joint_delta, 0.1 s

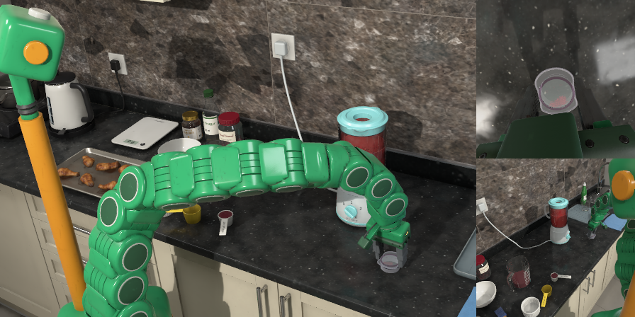R joints -32 10 29 17 -43 21 -33, 737 16 32, 15 14 -98, 67 -75 0, 51. Camera 209 -1179 1077, 12 86 -49, 98 -19 -10

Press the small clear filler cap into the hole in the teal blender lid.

R500500500500500500500490
